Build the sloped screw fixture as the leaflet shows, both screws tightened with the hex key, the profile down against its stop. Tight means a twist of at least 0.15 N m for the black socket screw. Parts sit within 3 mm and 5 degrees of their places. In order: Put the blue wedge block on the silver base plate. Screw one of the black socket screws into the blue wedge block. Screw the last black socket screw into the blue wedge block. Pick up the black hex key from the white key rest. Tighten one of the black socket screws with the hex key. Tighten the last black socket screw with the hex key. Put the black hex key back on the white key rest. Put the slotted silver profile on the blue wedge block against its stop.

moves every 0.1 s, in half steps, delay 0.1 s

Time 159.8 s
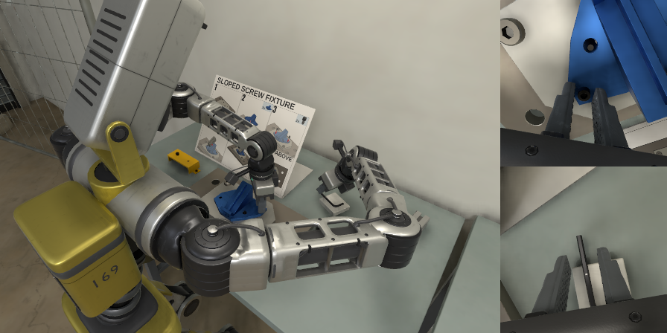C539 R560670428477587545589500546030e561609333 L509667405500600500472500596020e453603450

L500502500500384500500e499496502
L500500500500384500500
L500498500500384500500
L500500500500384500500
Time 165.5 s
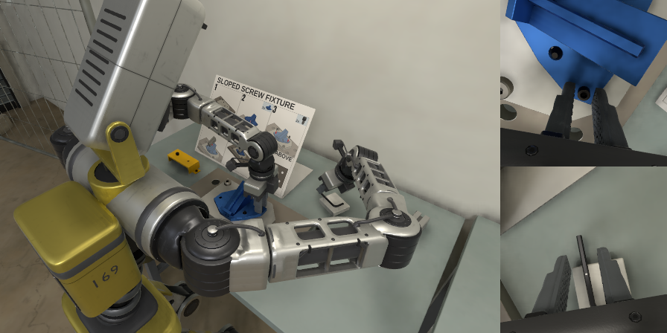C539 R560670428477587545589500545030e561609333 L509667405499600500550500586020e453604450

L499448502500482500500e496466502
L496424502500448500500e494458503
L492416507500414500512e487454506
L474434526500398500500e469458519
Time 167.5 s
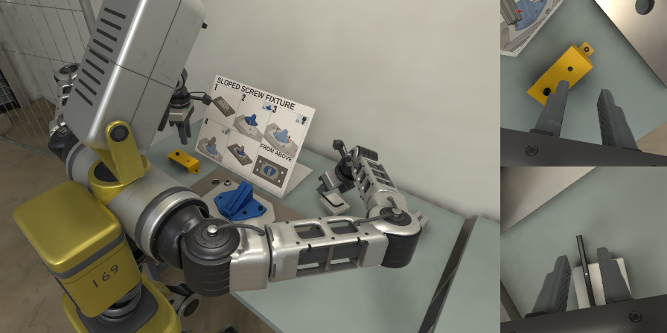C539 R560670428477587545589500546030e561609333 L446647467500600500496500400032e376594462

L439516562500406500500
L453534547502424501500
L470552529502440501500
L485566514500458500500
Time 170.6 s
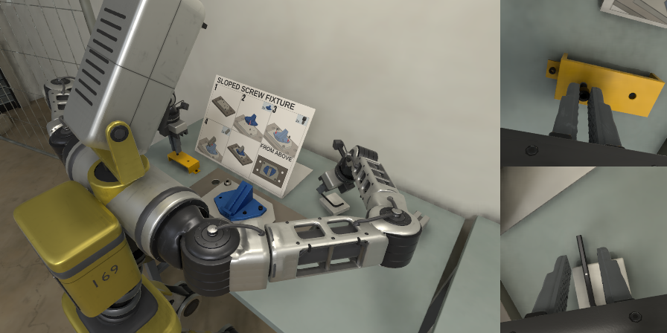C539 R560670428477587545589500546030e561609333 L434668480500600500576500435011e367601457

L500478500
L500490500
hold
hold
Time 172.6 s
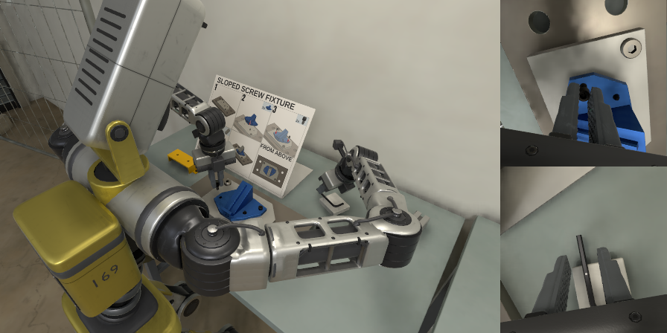C539 R560670427477587545589500546030e561609333 L478658419500600501591500541011e422590465

L503520495498496499500
hold
hold
L499500502
hold
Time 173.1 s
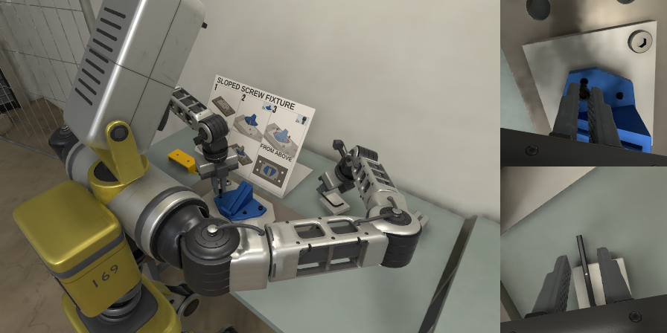C539 R560670428477587545589500546030e561609333 L479662418500600500590500544011e425593464

hold
L500504500502492501500
L502508501502486501500
L502512501500490500500
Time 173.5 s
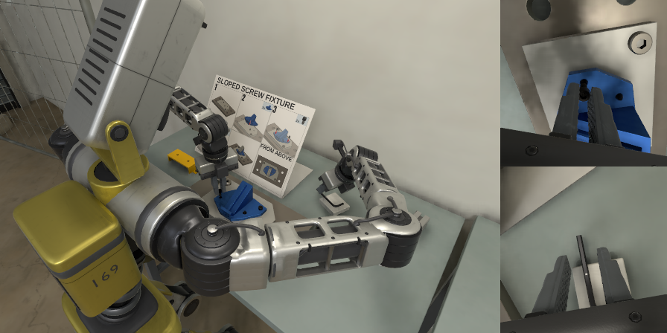C539 R560670428477587545589500546030e561609333 L478662418500600500589500546011e425593464

L502514501
L499516502
L500514500
L500510500
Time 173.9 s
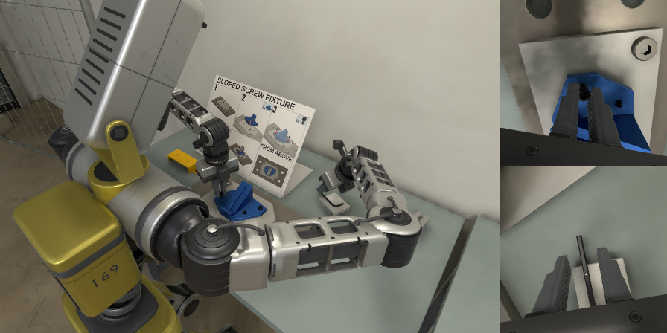C539 R560670428477587545589500545030e561609333 L479665418500600500587500550011e426595464

L500506500500508500500
L500502500500548500500
L500502500500592500500e500498500
L500502500500612500500
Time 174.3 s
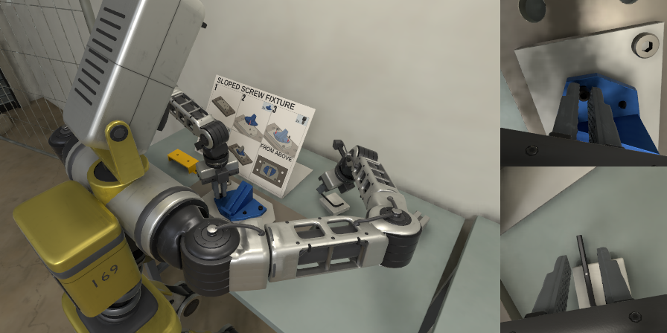C539 R560670428477587545589500545030e561609333 L479667418500600500593500536012e426595464

L500502500500616500500
L500502500500618500500e500496500
L500502500500618500500
L500502500500618500500
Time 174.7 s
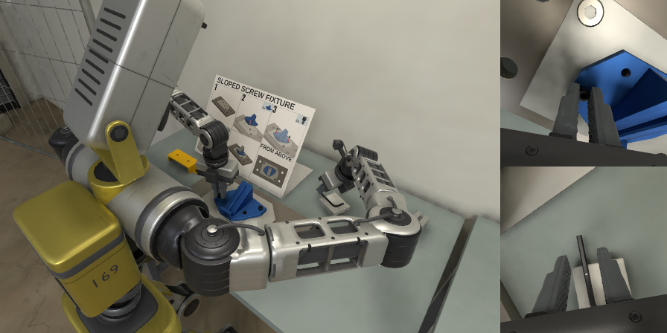C539 R560670428477587545589500546030e561609333 L479667418500600500588500452011e426595464

L500502500500616500500e500498500
L500502500500616500500
L500502500500616500500
L500502500500616500500e500498500
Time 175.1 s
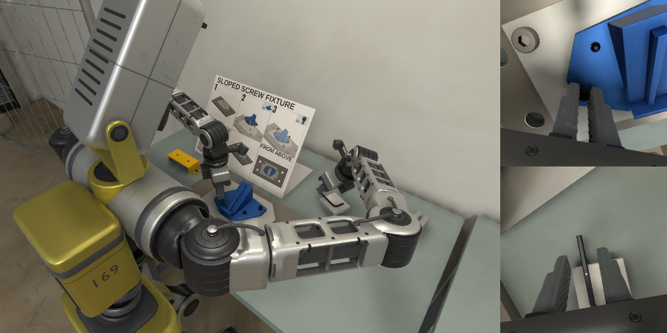C539 R560670428477587545589500545030e561609333 L479667418500600500518500402012e426595464

L500502500502616501500
L500502500502616501500
L499502502500616500500e501498498
L499502502500616500500
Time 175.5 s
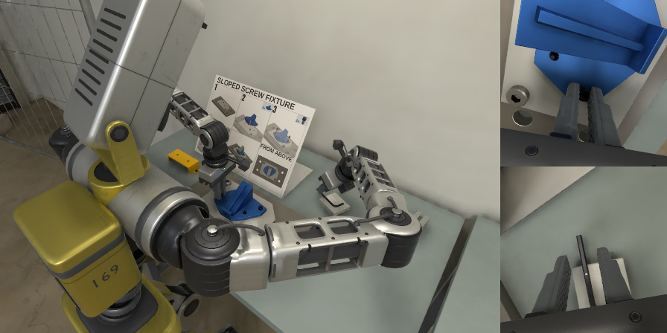C539 R560670428477587545589500545030e561609333 L479667418500600500435500424011e426594464

L499502502500616500500
L499502502500616500500
L499502502502616501500e503496499
L499502502502616501500
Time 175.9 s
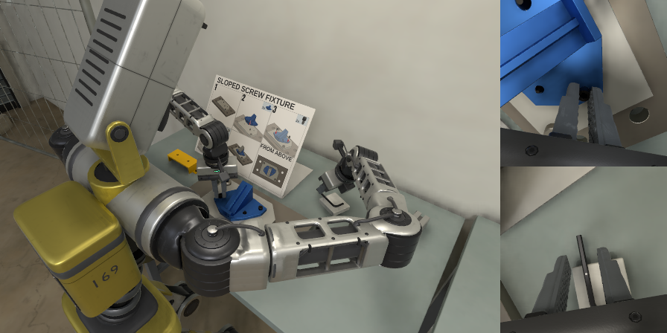C539 R560670428477587545589500545030e561609333 L479667418500600500400500503011e426595464

L499502502500616500500
L499502502500616500500e497498501
L499502502502616501500
L499502502502616501500
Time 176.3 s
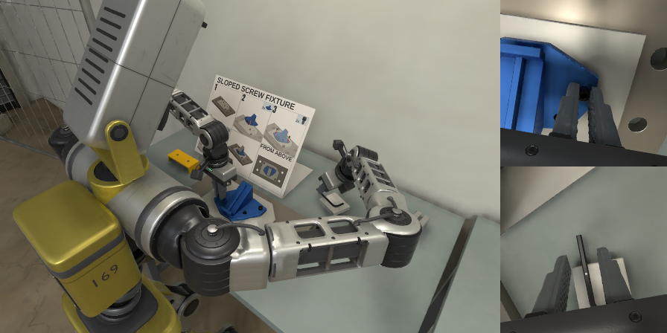C539 R560670427477587545589500545030e561609333 L479667418500600500439500579011e426594464

L499502502500616500500
L499502502500616500500e501496498
L499502502502608501514
L499502502502566501509
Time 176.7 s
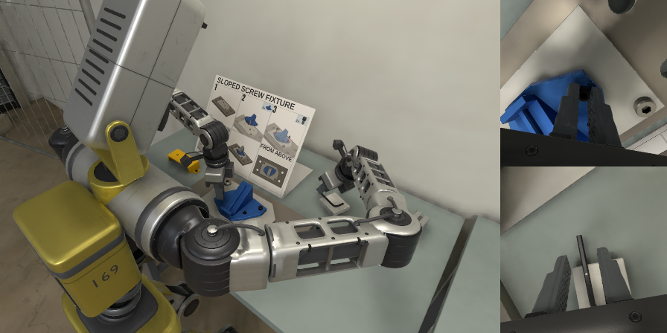C539 R560670428477587545589500546030e561609333 L479667418500600500524500597011e426594464

L500502500500522500500
hold
L502498501500492500500
L502498501500450500500
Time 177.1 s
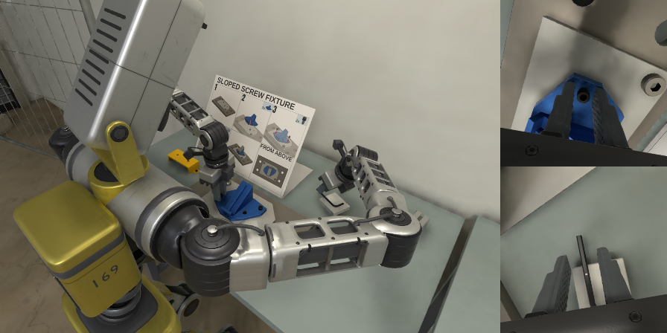C539 R560670428477587545589500546030e561609333 L478667418500600500551500586020e426594464

L500500500500406500500
L500500500500388500500e500496500
L500500500500386500500
L500500500500384500500
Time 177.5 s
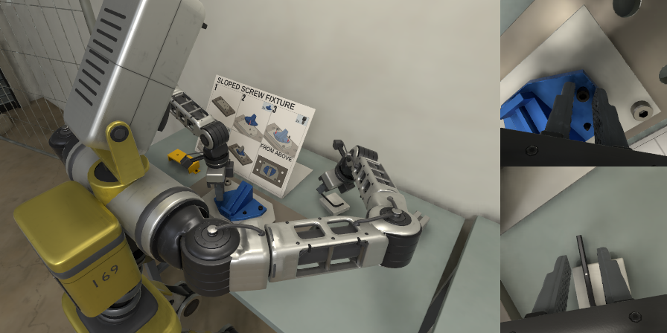C539 R560670428477587545589500545030e561609333 L479667418500600500494500600020e426594464

L500500500500384500500
L500500500501384498500e500498500
L500500500501384498500
L500500500500384500500e500496500
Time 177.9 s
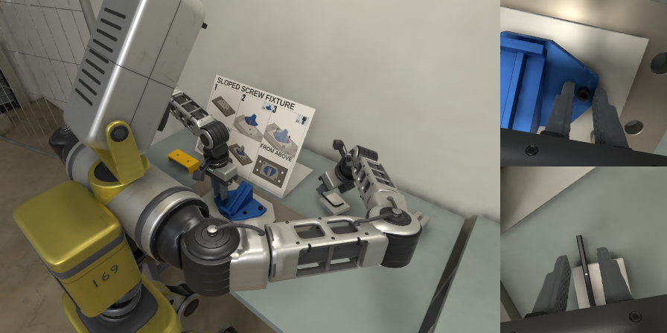C539 R560670428477587545589500545030e561609333 L479667418500600500419500559020e426594464

L500500500499384502500
L501498498500384500500
L500498500500384500500e500498500
L500500500500384500500
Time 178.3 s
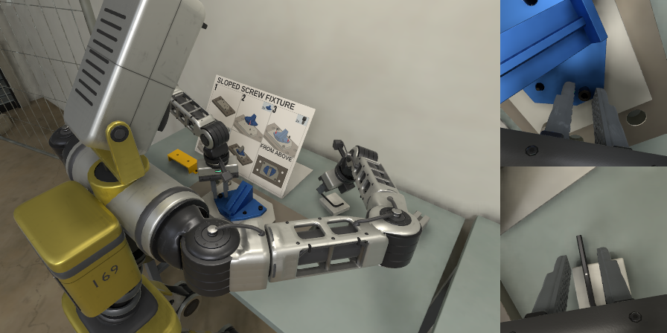C539 R560670428477587545589500546030e561609333 L479667418500600500403500474020e426594464

L500500500500384500500
L500500500500386500500e500500500
L500500500500384500500
L500500500500384500500
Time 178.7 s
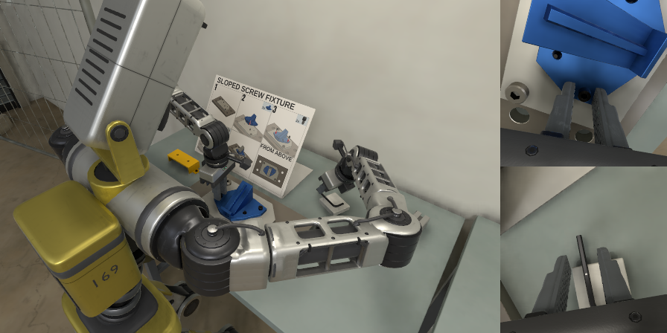C539 R560670428477587545589500545030e561609333 L479667418500600500459500409020e426594464

L500500500500384500500e500500500
L500500500500384500500
L500500500501384498500
L500500500501384498500e496500502
